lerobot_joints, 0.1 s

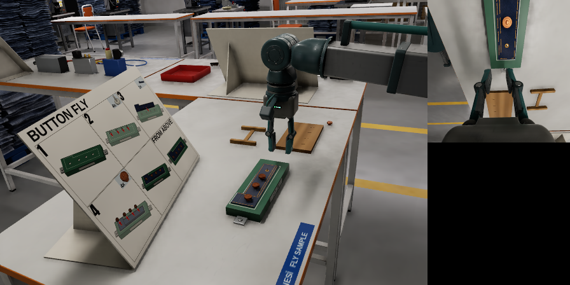R joints -12 95 105 105 0 -94 -97, 705 135 71, 0 1 -100, 95 31 0, 30. Torso joints 605. Base. Camera 262 778 468, 65 -62 -44, -71 -70 -8
{"j1.pos": -11.5, "j2.pos": 94.6, "j3.pos": 105.1, "j4.pos": 105.1, "j5.pos": 0.3, "j6.pos": -94.5, "j7.pos": -96.7, "grip.pos": 31, "t1.pos": 605.0, "forward.pos": 0.0, "left.pos": 0.0, "turn_left.pos": 0.0}

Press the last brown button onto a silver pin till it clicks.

{"j1.pos": -5.6, "j2.pos": 94.5, "j3.pos": 102.9, "j4.pos": 102.8, "j5.pos": 0.1, "j6.pos": -94.4, "j7.pos": -102.6, "grip.pos": 31, "t1.pos": 605.0, "forward.pos": 0.0, "left.pos": 0.0, "turn_left.pos": 0.0}
